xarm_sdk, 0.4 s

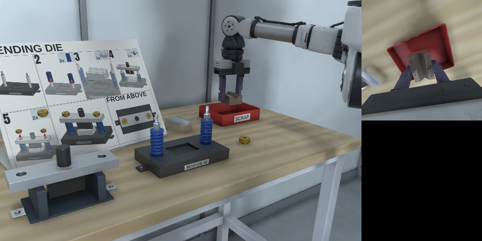R 803 -216 804, 0 -1 -100, -18 -98 1, 50. Base. Camera 1 538 1061, 78 -54 -31, -56 -83 2
arm.set_servo_cartesian([802.6, -216.1, 804.3, 179.4, 0.0, -10.5])
arm.set_gripper_position(386)
base.move(0.0, 0.0, 0.0)

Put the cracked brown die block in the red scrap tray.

arm.set_servo_cartesian([801.6, -214.8, 766.5, 179.7, 0.3, -10.5])
arm.set_gripper_position(292)
